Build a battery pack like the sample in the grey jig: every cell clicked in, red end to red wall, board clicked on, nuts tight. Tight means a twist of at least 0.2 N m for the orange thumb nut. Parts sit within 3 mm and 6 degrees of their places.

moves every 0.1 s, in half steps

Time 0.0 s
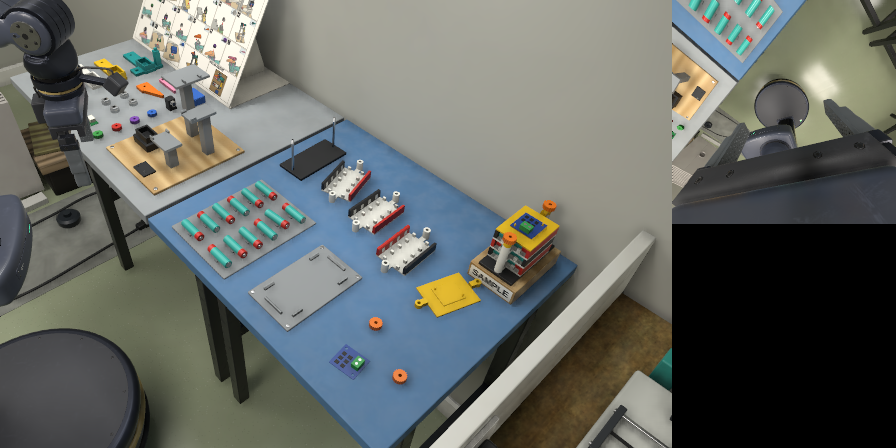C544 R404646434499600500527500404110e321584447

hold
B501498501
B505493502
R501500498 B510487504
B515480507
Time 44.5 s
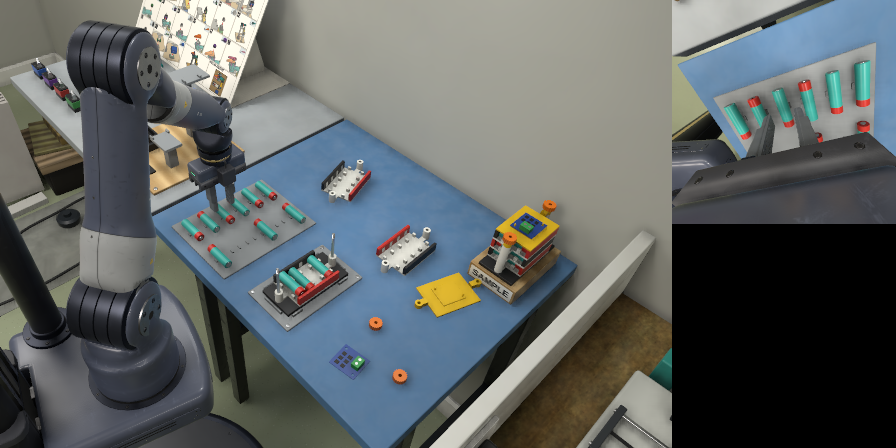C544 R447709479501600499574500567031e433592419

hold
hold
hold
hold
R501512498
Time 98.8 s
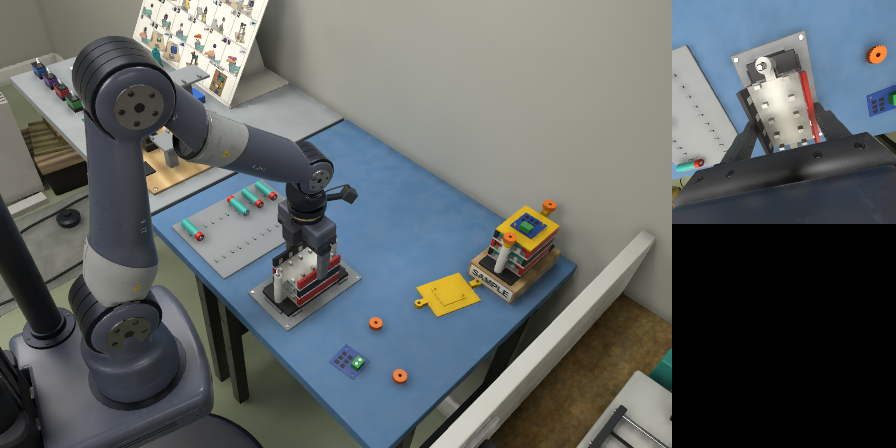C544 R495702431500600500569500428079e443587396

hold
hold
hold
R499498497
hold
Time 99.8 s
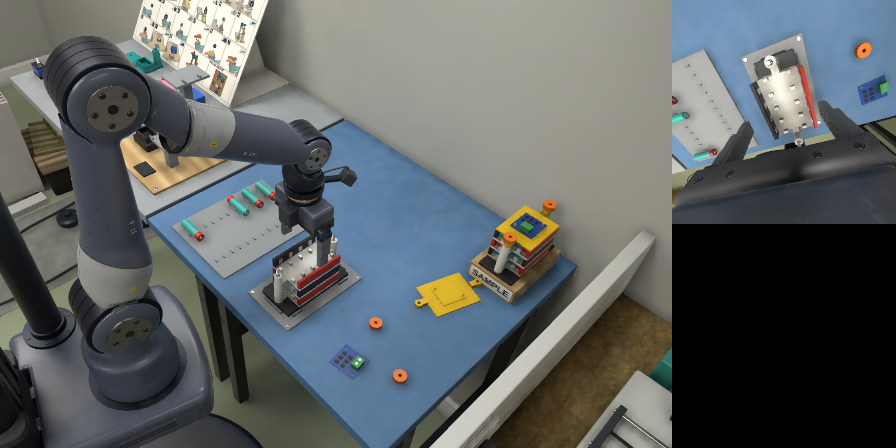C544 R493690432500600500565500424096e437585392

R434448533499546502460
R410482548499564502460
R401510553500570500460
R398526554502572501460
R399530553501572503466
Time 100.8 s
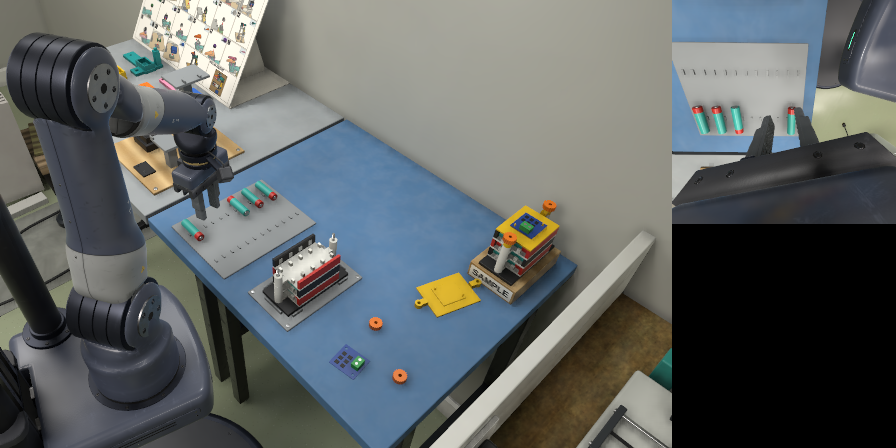C544 R442697460501600499446500416031e427585395

R424558541501556503500
R450560526502538501500
R475552513502520501500
R492534503
hold
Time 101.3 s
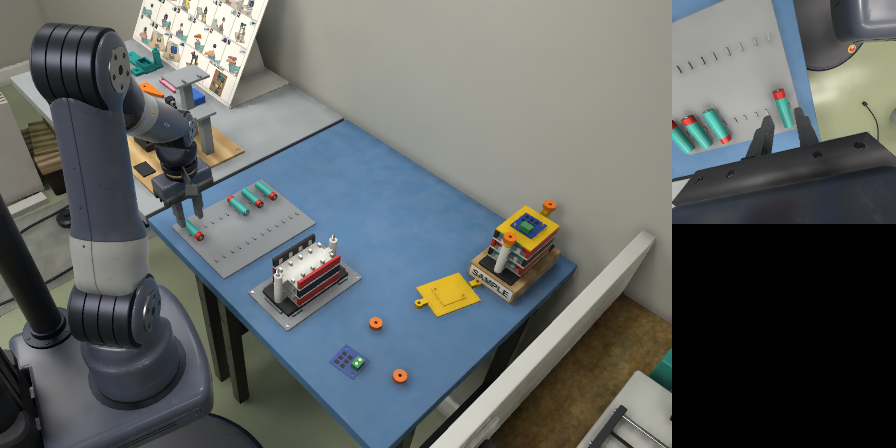C544 R433709465501600500428500431031e426588409

hold
hold
R501500498
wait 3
R501512498
R501524498
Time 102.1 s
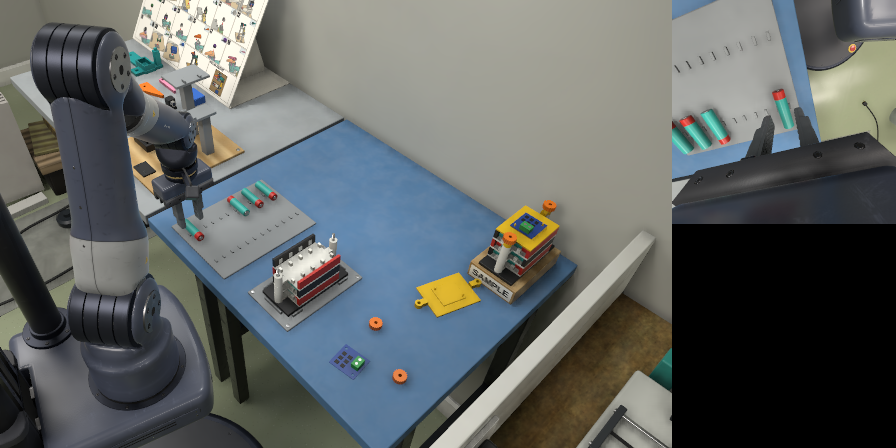C544 R433711465500600500428500431031e427588410

R501530498
R501528498500502500469
R501516498
hold
hold
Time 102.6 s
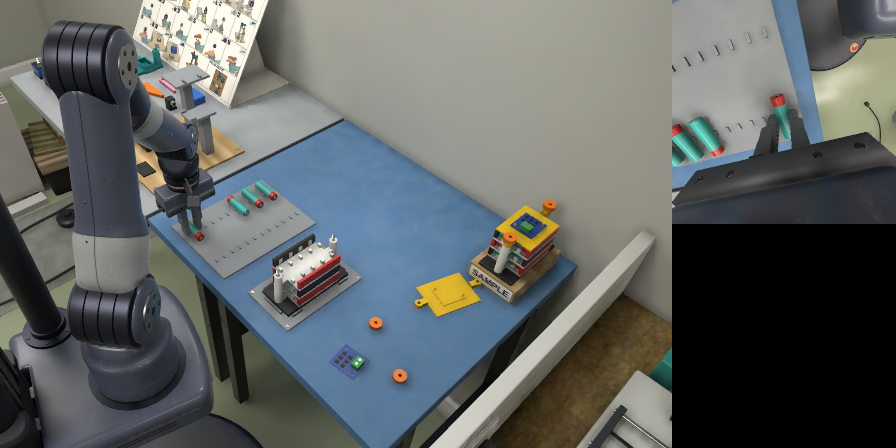C544 R433716465500600500427500431017e427590415

R503496497
R512486492
R526472485
R556458470
R587450454
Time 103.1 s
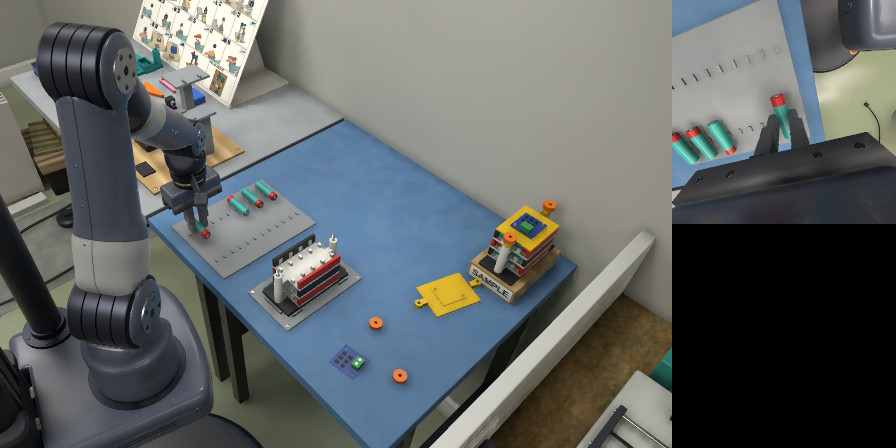C544 R439711462500600500427500431017e429587408

R602450446
R609452444
R609452442
R609452442
R607452443
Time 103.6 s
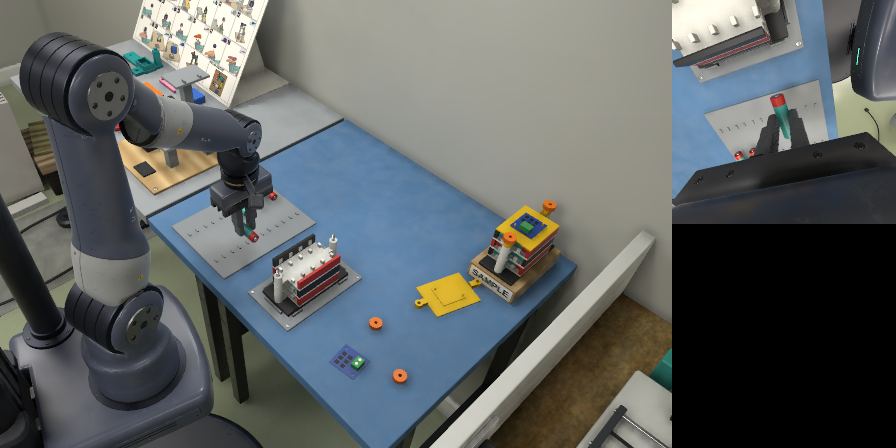C544 R467698448499600501427500432017e431585394

R608456440
R602468430
R591484426
R562504442
R535516463
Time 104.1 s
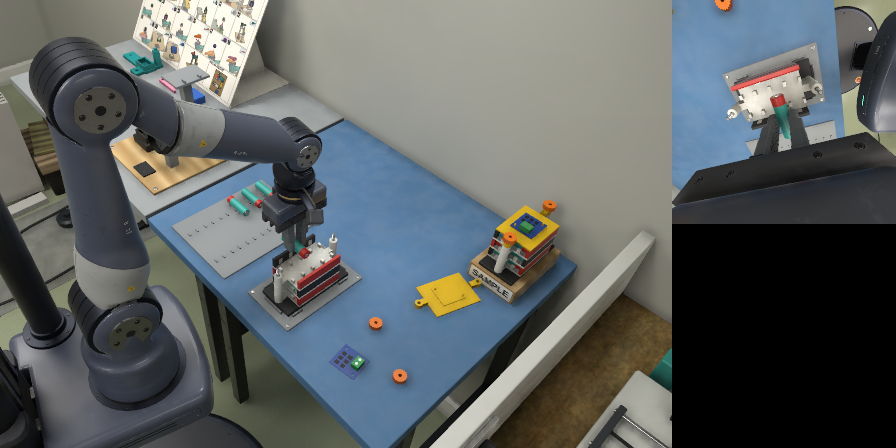C544 R491691431499600501427500432017e434585390

R516514483
hold
hold
hold
hold
R500512500
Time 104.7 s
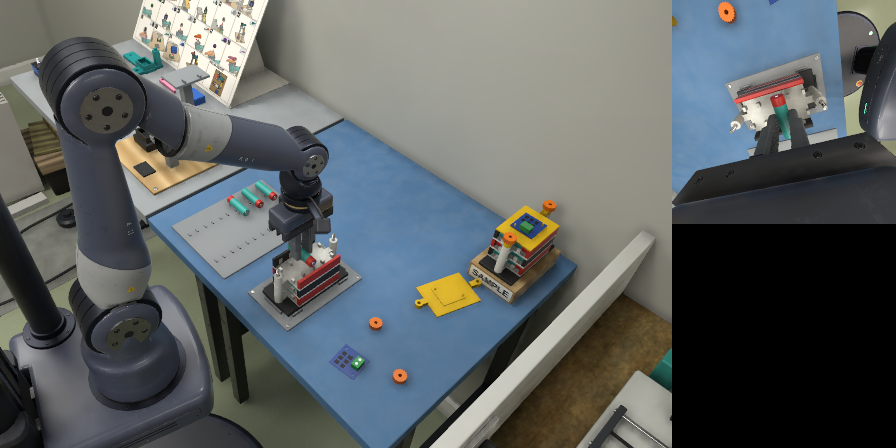C544 R493693429500600500427500431017e436585391

R497524501
R497528501
R500526500
R500526500
R501524498
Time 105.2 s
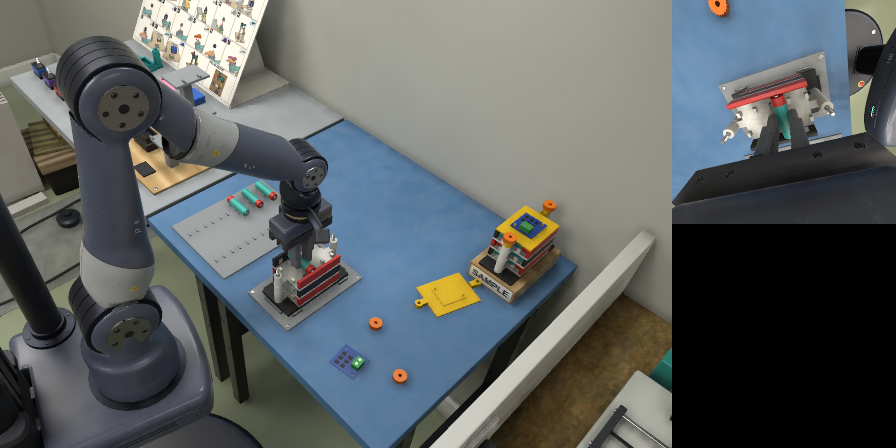C544 R493700430500600500427500432017e440586394

hold
hold
R500510500499500502515
R500510500499500502505
R500502500
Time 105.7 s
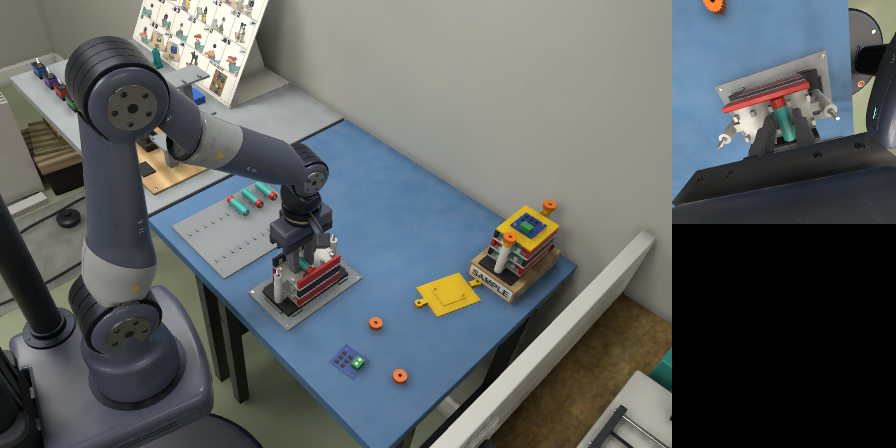C544 R493703430499600500427499431023e441586395

R498482499
R498466506501498498509
R488458532
R477460564500500500500
R470482591
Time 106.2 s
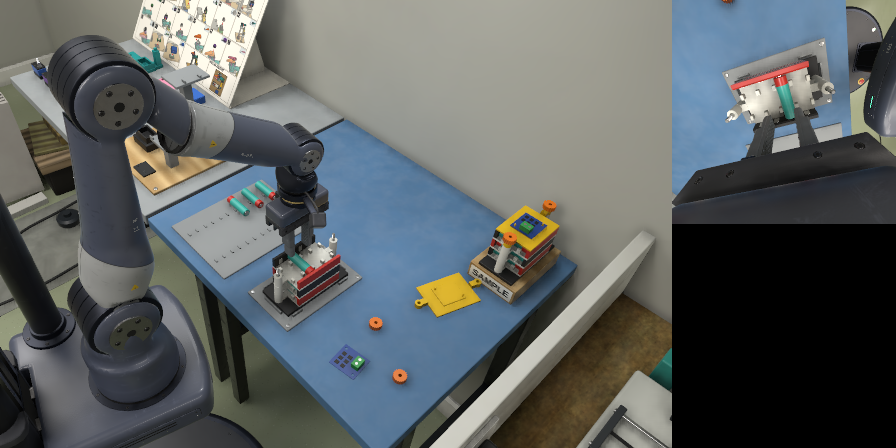C544 R490694437500600500428500431031e437585394

R465512602
R466526605
R465530607
R463530608502502501500
R463530608
